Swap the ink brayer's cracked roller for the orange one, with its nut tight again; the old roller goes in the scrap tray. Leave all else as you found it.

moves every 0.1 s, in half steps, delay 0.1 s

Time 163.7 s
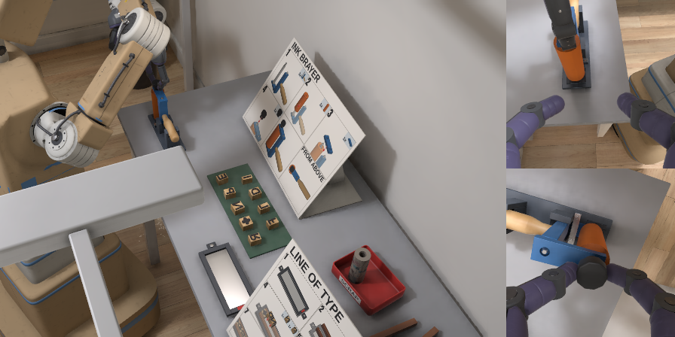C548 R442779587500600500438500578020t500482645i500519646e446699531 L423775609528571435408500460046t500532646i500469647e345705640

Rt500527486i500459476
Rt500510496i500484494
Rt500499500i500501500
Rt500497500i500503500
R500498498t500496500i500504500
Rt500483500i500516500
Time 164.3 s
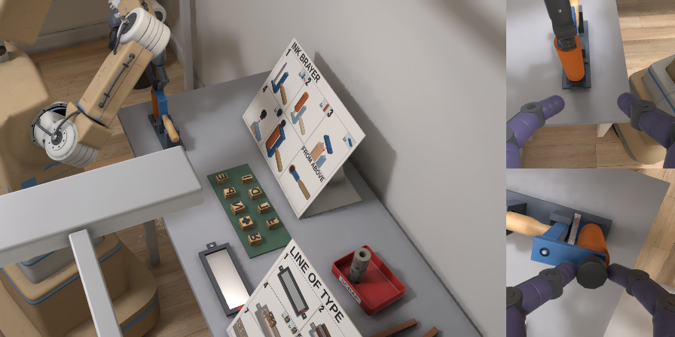C548 R442779587500600500439500579026t500479645i500522646e446699531 L423775609528571435408500460046t500532646i500469647e345705640

Rt500481500i500518500
Rt500487500i500513500
hold
Ri500501500
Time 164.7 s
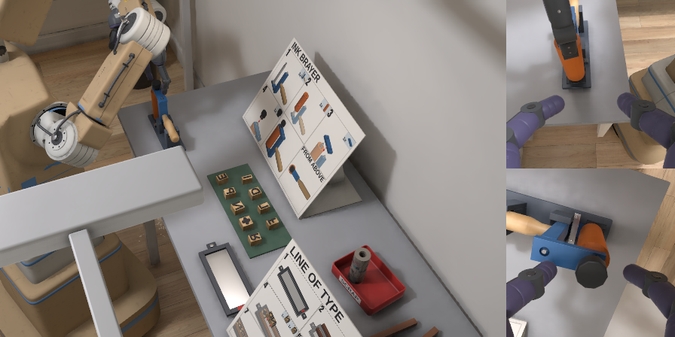C548 R442779587500600500439500579059t500462646i500538646e446699531 L423775609528571435408500460046t500532646i500469647e345705640

R497496496
R497488496
R500476498e486484499
R500458498e473472495
R500442498
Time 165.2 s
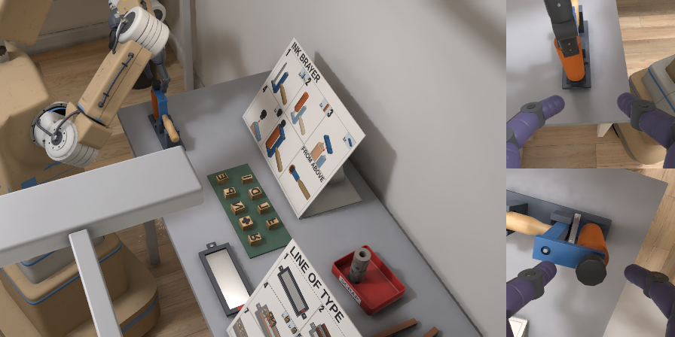C548 R442777587500600500439500579060t500462646i500538646e445698531 L423775609528571435408500460046t500532646i500469647e345705640

R497432496
R497432496
R497448496
R498466498
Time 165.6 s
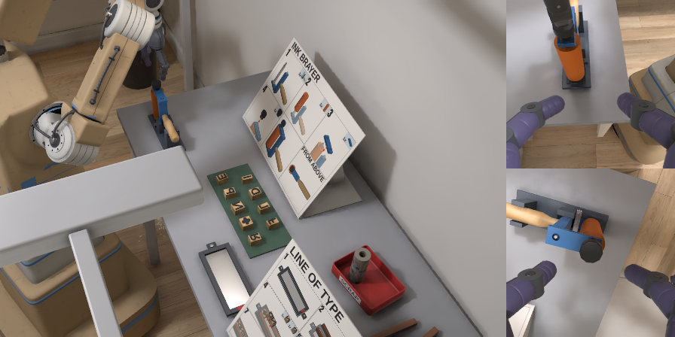C548 R441763587500600500439500579060t500462646i500538646e437690529 L423775609528571435408500460046t500532646i500469647e345705640

hold
R499494496
hold
R499498496
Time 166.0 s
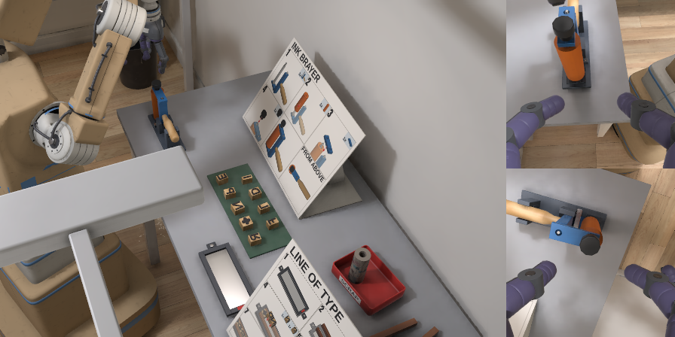C548 R441760587500600500439500579060t500462646i500538646e435689529 L423775609528571435408500460046t500532646i500469647e345705640

hold
hold
R499500496
hold
R499500496
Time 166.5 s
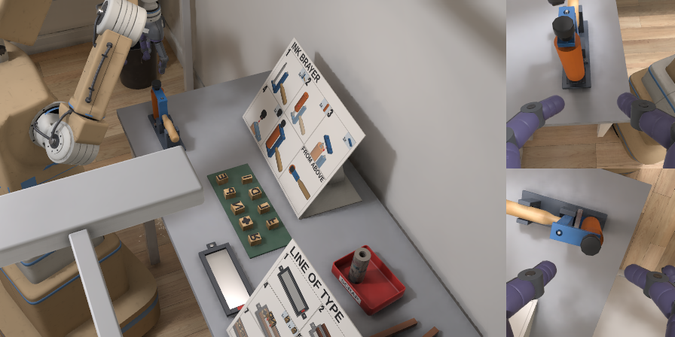C548 R441761587500600500439500579060t500462646i500538646e435690529 L423775609528571435408500460046t500532646i500469647e345705640

hold
hold
hold
hold
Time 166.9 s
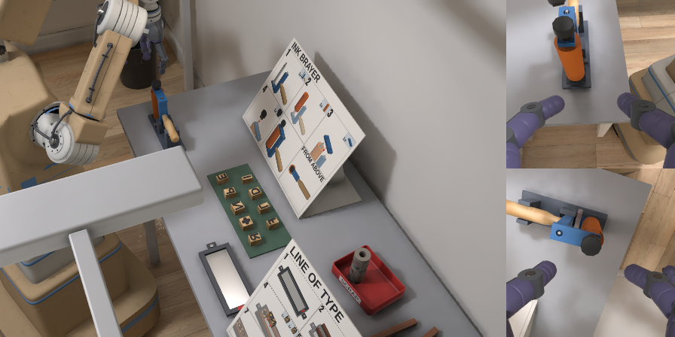C548 R441761587500600500439500579060t500462646i500538646e435690529 L423775609528571435408500460046t500532646i500469647e345705640

hold
hold
hold
hold
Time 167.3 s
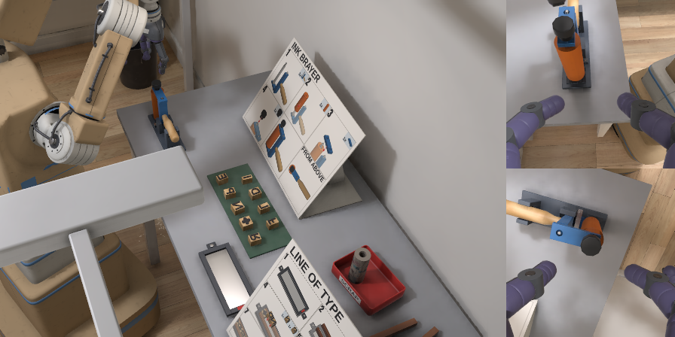C548 R441761587500600500439500579060t500462646i500538646e435690529 L423775609528571435408500460046t500532646i500469647e345705640

done
